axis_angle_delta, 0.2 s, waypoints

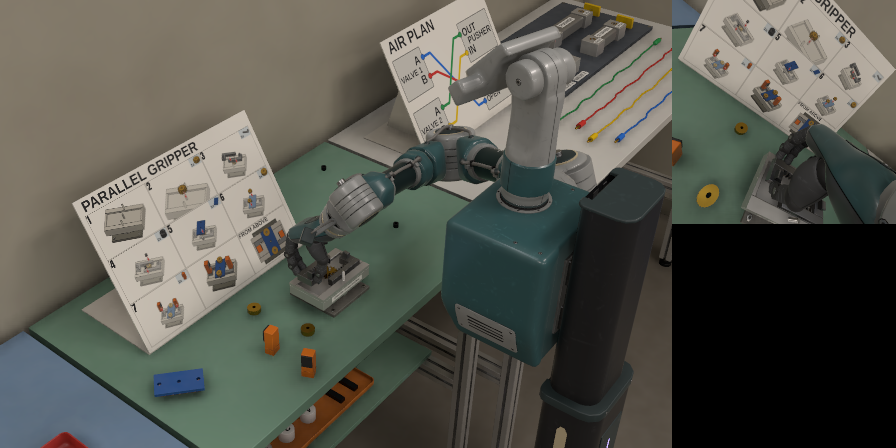R 452 27 75, -1 0 -100, 100 -5 -1, 30, tips 16 23 124, 24 67 125, 7 68 125, -10 43 56, -22 42 51. Base. Camera -443 1046 1162, 51 -63 -59, -78 -63 0

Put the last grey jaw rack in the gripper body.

position: 0.0 0.0 -0.4; rotation: -0.89 -0.33 -0.31 0.1; gripper: 1.5; thumb: 0.3 2.3 -0.7; index: -0.2 -1.5 -0.5; middle: -0.1 -0.8 -0.3; ring: 0.0 0.0 0.0; little: 0.1 -0.1 0.1
base: 0.0 0.0 0.0
